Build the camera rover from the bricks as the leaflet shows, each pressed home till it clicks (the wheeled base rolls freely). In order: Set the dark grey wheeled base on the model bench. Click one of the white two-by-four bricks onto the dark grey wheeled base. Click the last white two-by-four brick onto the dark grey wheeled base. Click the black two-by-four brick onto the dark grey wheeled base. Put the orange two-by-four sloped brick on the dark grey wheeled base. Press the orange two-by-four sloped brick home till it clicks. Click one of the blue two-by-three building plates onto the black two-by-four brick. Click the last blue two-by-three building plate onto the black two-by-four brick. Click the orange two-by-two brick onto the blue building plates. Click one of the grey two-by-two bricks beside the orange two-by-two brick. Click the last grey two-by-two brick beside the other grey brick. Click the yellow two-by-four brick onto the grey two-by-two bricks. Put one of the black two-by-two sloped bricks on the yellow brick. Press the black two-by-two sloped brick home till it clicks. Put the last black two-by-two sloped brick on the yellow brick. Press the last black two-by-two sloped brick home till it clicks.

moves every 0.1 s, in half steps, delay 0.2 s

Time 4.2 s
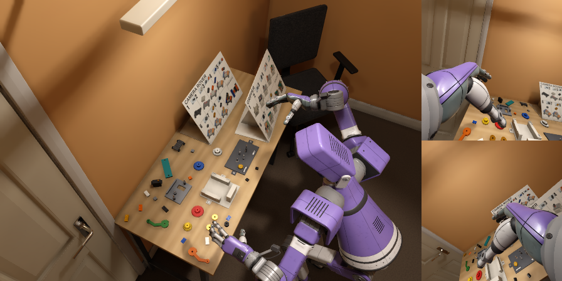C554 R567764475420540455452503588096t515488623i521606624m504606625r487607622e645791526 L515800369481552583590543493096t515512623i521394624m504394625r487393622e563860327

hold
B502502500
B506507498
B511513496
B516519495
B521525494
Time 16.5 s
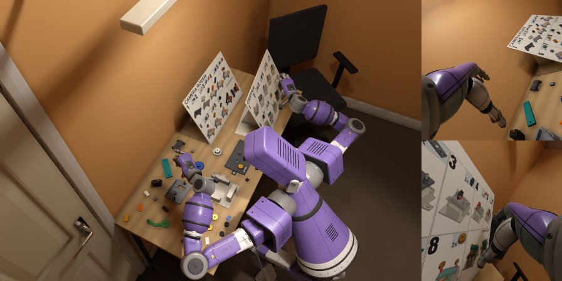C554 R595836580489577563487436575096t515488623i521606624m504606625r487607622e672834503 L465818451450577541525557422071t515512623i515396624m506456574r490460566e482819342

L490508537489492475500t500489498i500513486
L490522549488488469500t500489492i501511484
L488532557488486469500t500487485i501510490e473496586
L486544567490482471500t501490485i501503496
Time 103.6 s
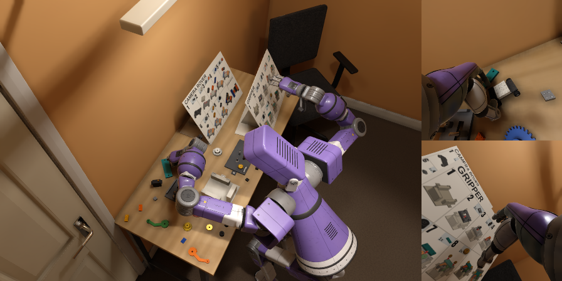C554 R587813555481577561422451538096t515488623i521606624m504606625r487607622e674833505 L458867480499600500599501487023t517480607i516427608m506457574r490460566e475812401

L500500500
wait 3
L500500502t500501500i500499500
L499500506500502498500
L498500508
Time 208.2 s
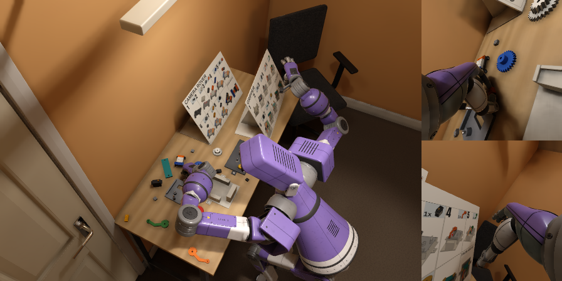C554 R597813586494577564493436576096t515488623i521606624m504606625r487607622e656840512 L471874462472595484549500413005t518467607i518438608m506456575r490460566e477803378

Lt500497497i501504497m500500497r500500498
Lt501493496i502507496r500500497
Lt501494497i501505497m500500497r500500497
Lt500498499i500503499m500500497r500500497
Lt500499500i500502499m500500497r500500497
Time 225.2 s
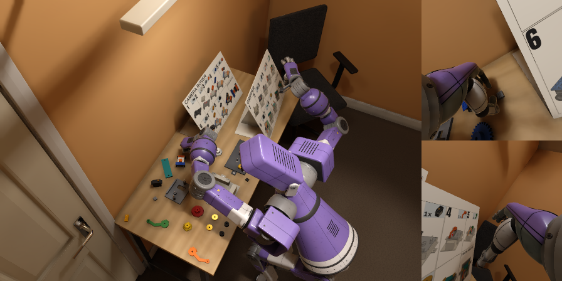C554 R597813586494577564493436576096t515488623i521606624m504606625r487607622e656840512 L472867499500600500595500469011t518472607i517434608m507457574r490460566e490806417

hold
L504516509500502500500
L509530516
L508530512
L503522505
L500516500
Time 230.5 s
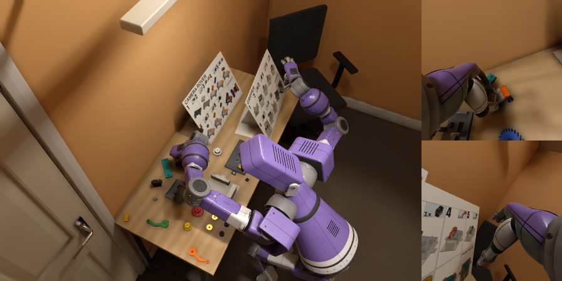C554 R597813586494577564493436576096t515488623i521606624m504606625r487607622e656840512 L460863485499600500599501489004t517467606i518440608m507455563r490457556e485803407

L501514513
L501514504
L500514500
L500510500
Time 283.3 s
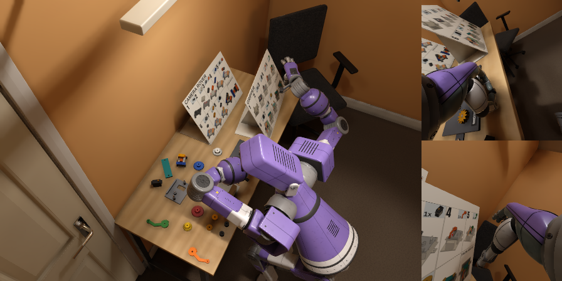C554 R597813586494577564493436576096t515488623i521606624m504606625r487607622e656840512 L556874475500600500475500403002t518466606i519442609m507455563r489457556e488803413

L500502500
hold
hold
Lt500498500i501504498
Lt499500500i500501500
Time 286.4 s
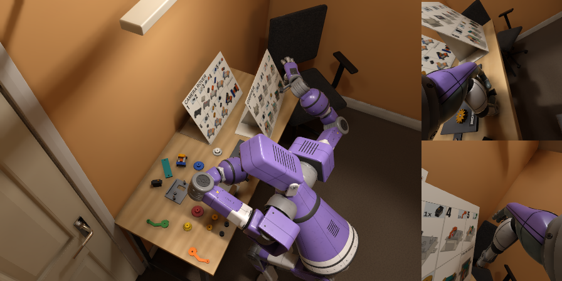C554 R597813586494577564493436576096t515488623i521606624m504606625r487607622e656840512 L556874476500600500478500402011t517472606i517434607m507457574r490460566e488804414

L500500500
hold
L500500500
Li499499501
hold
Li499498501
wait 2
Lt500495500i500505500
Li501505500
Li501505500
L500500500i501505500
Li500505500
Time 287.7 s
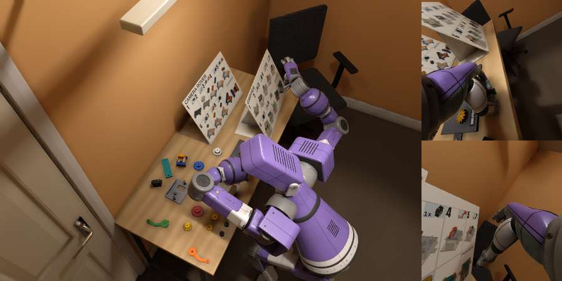C554 R597813586494577564493436576096t515488623i521606624m504606625r487607622e656840512 L556874476500600500478500402006t517468606i518438608m507457574r490460566e489804414

Lt501503500i500501499
Lt501499499i500502498m500500499r500500499
Lt501496498i501503497m500500497r500500497
Li501505498
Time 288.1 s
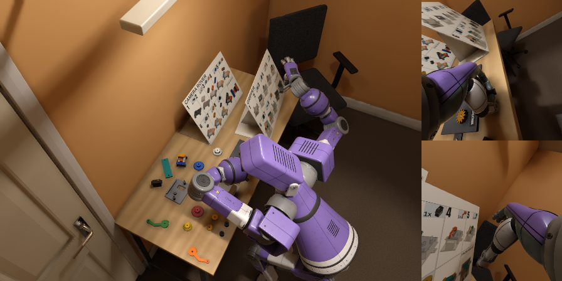C554 R597813586494577564493436576096t515488623i521606624m504606625r487607622e656840512 L556874476500600500478500402005t518469606i518441608m507457574r490460566e489804414

Lt500496498i501507497m500500497r500500497
Lt500495498m500500497r500500497
Lm500500497
Lm500500497r500500497
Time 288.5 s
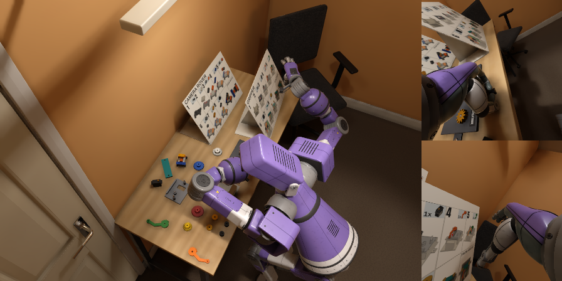C554 R597813586494577564493436576096t515488623i521606624m504606625r487607622e656840512 L556874476500600500478500402004t518467606i518441608m507457570r490460562e489804414

hold
L500498500m500500497r500499497
L500494500
L500490500
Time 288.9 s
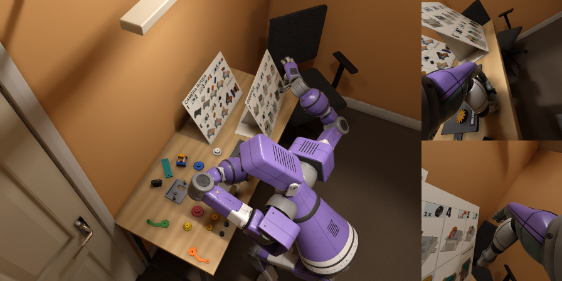C554 R597813586494577564493436576096t515488623i521606624m504606625r487607622e656840512 L556874476500600500478500402004t518467606i518441608m507457567r490460559e489804414

L500484500m500499498r500499499
L500480500
L500482500
L500488500m500499499r500499499
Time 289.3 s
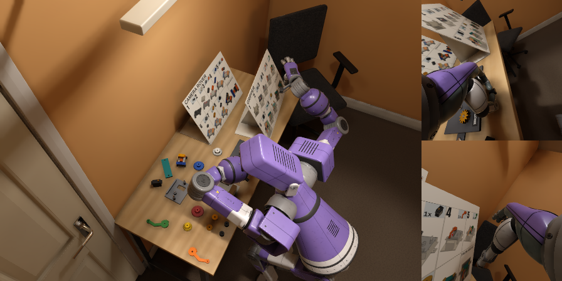C554 R597813586494577564493436576096t515488623i521606624m504606625r487607622e656840512 L556871476500600500478500402004t518467606i518441608m507456564r490458557e489803414

hold
hold
hold
L490482500
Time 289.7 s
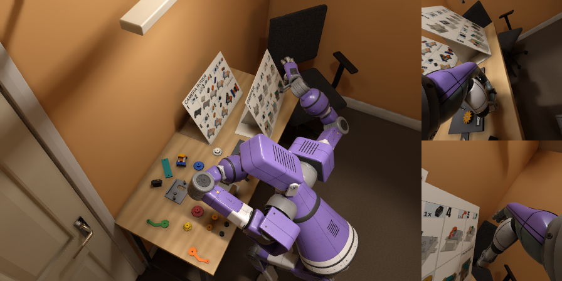C554 R597813586494577564493436576096t515488623i521606624m504606625r487607622e656840512 L556869476500600500478500402004t518467606i518441608m507455563r490457556e489801413

L477464501502500498500e496470472
L452456504510498500500e482476449
L429456505518498502500e469490426
L409460505524500503500e464502409
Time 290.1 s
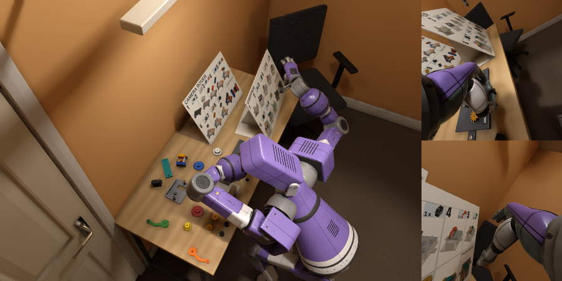C554 R598813586494577564493436576096t515488623i521606624m504606625r487607622e656840512 L553864476500600502478502402004t518467606i518441608m507455563r490457556e488798410

L392464508525500507500e469508405
L388470509521498508500e477506413
L387474511516498510500e487502428
L387480511510498510500e494498443
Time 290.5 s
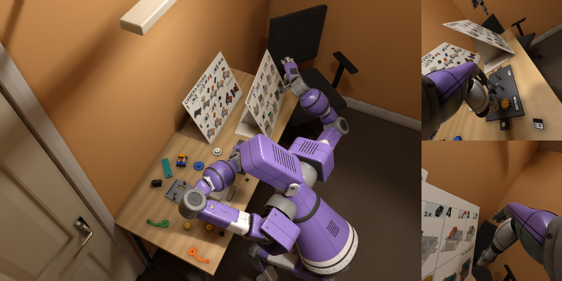C554 R597813586494577564493436576096t515488623i521606624m504606625r487607622e656840512 L532856479497598519479518404004t518467606i518441608m507455563r490457556e481797392

L383482512506498509500e499492457
L383486512500496508500e501490474
L383488514495496505500e501496488
L385492514490498500500
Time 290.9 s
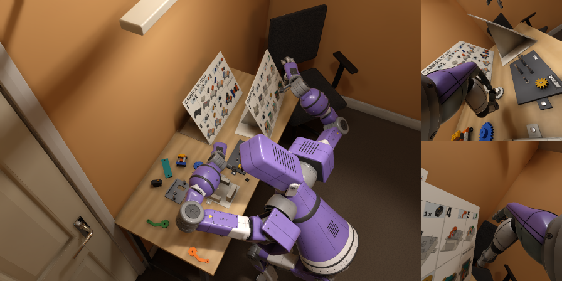C554 R597813586494577564493436576096t515488623i521606624m504606625r487607622e656840512 L507851482490596525479523405004t518467606i518441608m507455563r490457556e479797379

L380494515488498498500
L378500517485500493500
L384506516482500488500
L393514514483500484500
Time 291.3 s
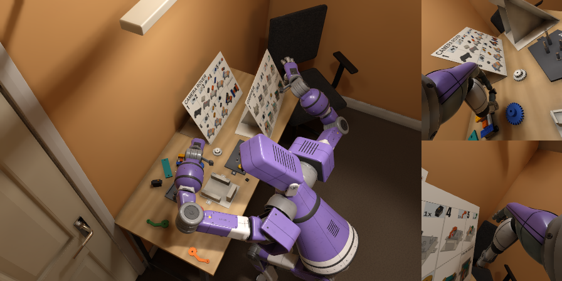C554 R597813586494577564493436576096t515488623i521606624m504606625r487607622e656840512 L481850485490598518481516403004t518467606i518440608m507455563r490457556e478799379

L405522513485500485500
L428530509490500490500
L454530505t499496498i502508496
L477522501e501510515
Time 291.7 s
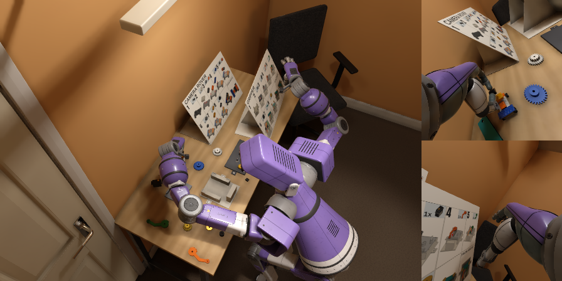C554 R597813586494577564493436576096t515488623i521606624m504606625r487607622e656840512 L460853488502600505481506402004t518467606i518440608m507455563r490457556e478809392

L492512500500498502500e501498506
L498506502
hold
hold
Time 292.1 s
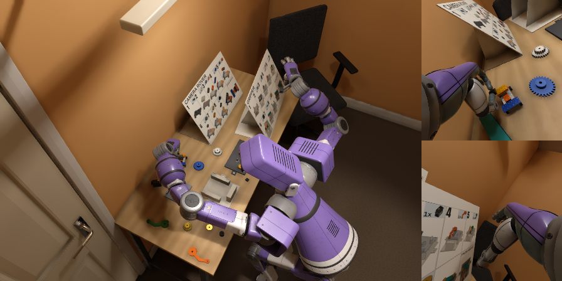C554 R597813586494576564493436576096t515488623i521606624m504606625r487607622e656840512 L456858488503600504482505402004t518467606i519441608m507455563r490457556e479812397

L498498500
hold
hold
hold
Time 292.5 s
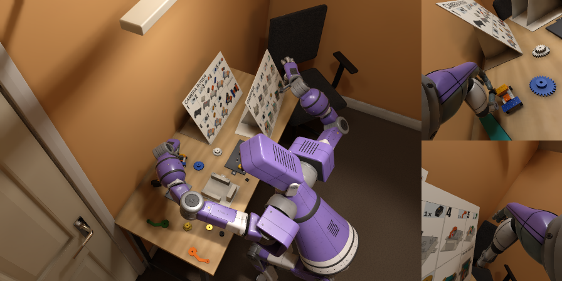C554 R597813586494577564493436576096t515488623i521606624m504606625r487607622e656839512 L456858488502600504482505402004t518467606i519441608m507455563r490457556e479812397

L510502502502492498500
L518504504505484497500
L514504501505488497500
hold
L500506500
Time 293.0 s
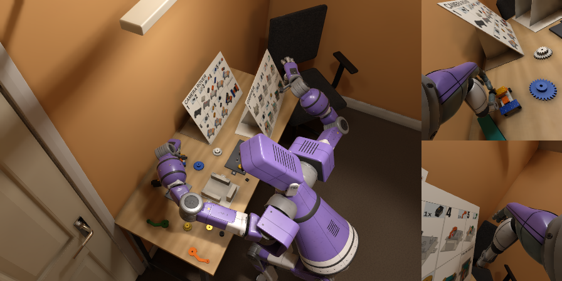C554 R597813586494577564493436576096t515488623i521606624m504606625r487607622e656839512 L458858489503600506488507401004t518467606i519441608m507455563r490457556e479811395

L500508500
hold
hold
hold
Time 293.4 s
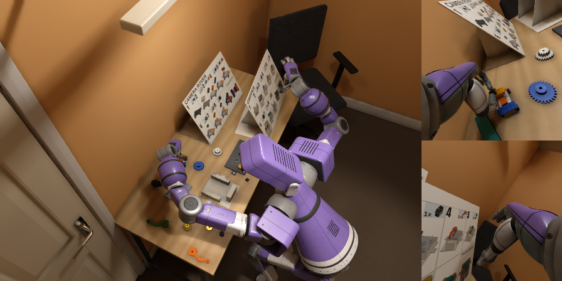C554 R597813586494577564493436576096t515488623i521606624m504606625r487607622e656839512 L458859489504600507490508401004t518467606i519441608m507455563r490457556e478812393

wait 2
L500502500
hold
L502504500
L502504500
L500504500
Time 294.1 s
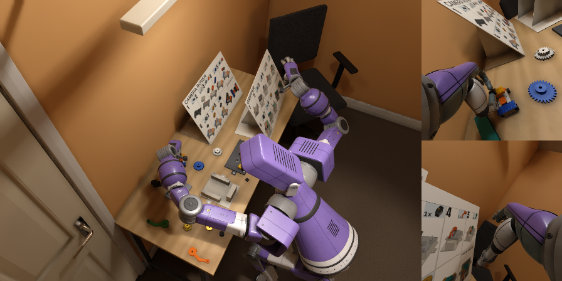C554 R597813586494577564493436576096t515488623i521606624m504606625r487607622e656839512 L458860489504600507490508401004t518467606i519441608m507455563r490457556e478812393

L498502500
hold
hold
hold
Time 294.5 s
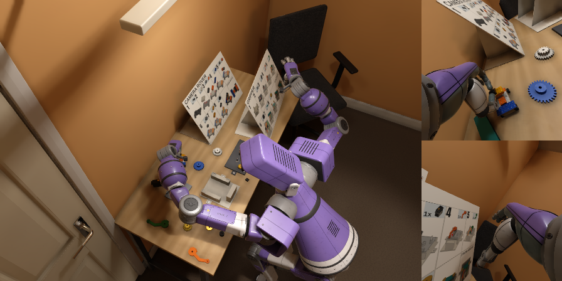C554 R598813586494577564493436576096t515488623i521606624m504606625r487607622e656839512 L458860489504600507490508401004t518467606i519441608m507455563r490457556e478812393

hold
hold
L498502502500498502500
L498502502499496504500
L498502500
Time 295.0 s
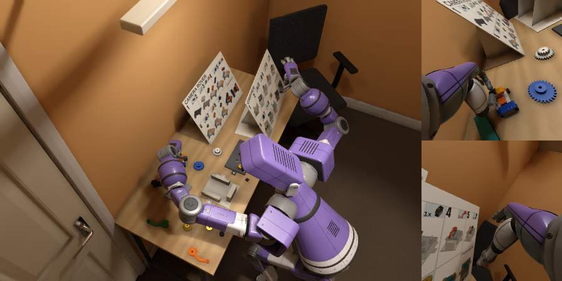C554 R598813586494577564493436576096t515488623i521606624m504606625r487607622e656839512 L458860489504600507490508401004t518467606i519441608m507455563r490457556e478812393

L498502500500498500500
hold
hold
hold
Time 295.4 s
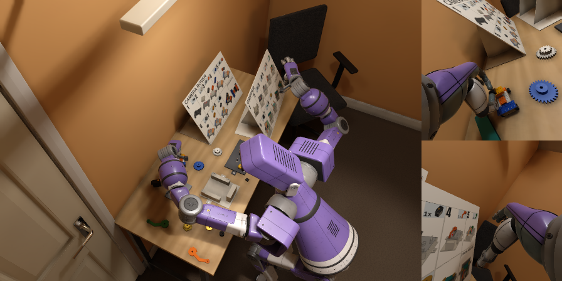C554 R598813586494577564493436576096t515488623i521606624m504606625r487607622e656839512 L458860489502600507492507401004t518467606i519441608m507455563r490457556e478812393

hold
hold
L500500500
L500498500t501496499
L498498500499500504500
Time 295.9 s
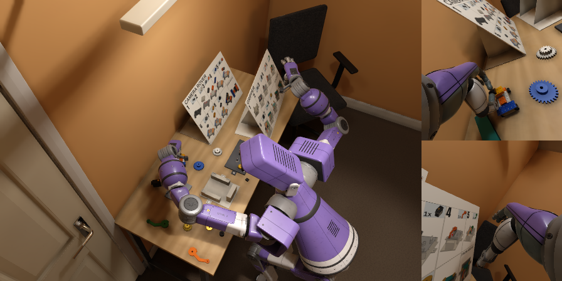C554 R598813586494577564493436576096t515488623i521606624m504606625r487607622e656839512 L458860489502600507492507401004t518467606i519441608m507455563r490457556e478812393

L500498500499500506500
L500500500
L500504500
hold
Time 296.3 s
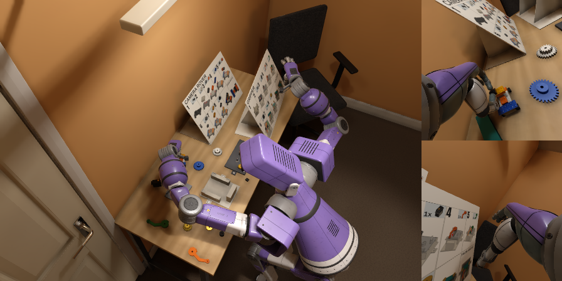C554 R597813586494577564493436576096t515488623i521606624m504606625r487607622e656839512 L458860489500600507492507401005t519468607i519441608m507455563r490457556e478811393

L498502502
hold
hold
hold
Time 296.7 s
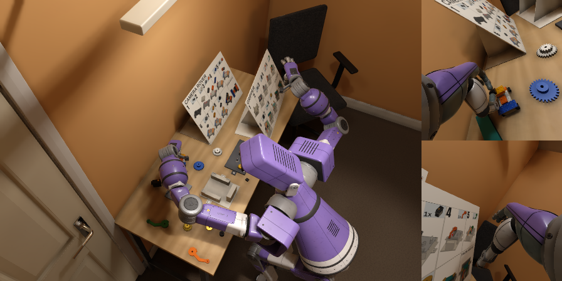C554 R597813586494577564493436576096t515488623i521606624m504606625r487607622e656839512 L458860489500600507492507401005t519468607i519441608m507455563r490457556e478811393

hold
hold
hold
L502502500498508502500
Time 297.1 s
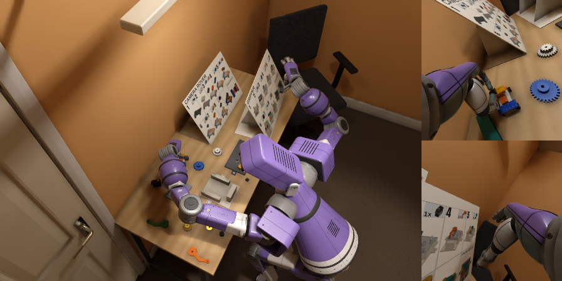C554 R598813586494577564493436576096t515488623i521606624m504606625r487607622e656839512 L457860489500600507492507401005t519468607i519441608m507455563r490457556e478811393

L504502501496516501500
L503502503496512499500
hold
L502502500
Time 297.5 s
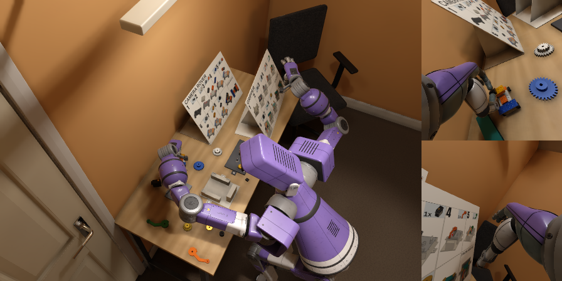C554 R597813586494577564493436576096t515488623i521606624m504606625r487607622e656839512 L458860489499600505486505401005t519468607i519441608m507455563r490457556e479812395

hold
hold
hold
L500500500
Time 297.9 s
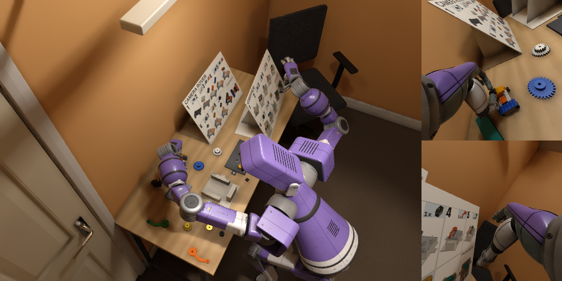C554 R597813586494577564493436576096t515488623i521606624m504606625r487607622e656839512 L458860489500600504484504401005t519468607i519441608m507455563r490457556e479812396

L500498500
L502498500500498502500
hold
L500502500
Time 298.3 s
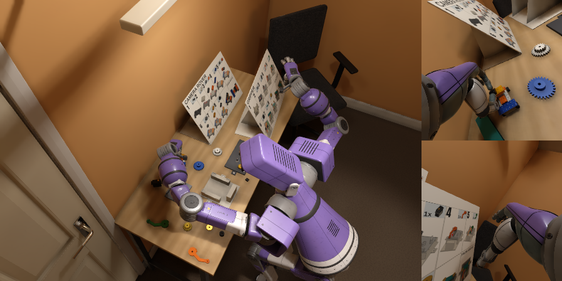C554 R597813586494577564493436576096t515488623i521606624m504606625r487607622e656839512 L458860489500600504484504401005t519468607i519441608m507455563r490457556e479812396

hold
hold
L500502500
hold
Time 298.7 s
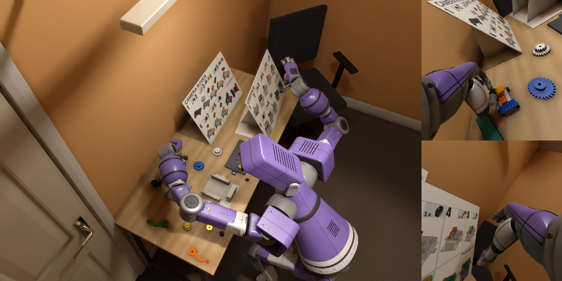C554 R597813586494577564493436576096t515488623i521606624m504606625r487607622e656839512 L458860489499600504485504401005t519468607i519441608m507455563r490457556e479812395

hold
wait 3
Lt500497499i500504498
Lt500500499i500501500
Lt500501500i500499500
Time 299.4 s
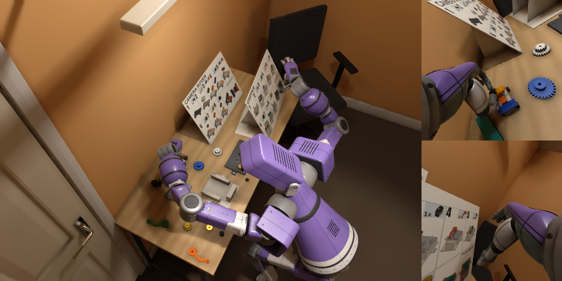C554 R597813586494577564493436576096t515488623i521606624m504606625r487607622e656839512 L458860489499600504485504401005t519468607i519441608m507455563r490457556e479812395

Lt500502500i500498500
Lt500503501i500497500
Lt500503500i500497500
L498500500t500503500i500495500m500501504r500501503
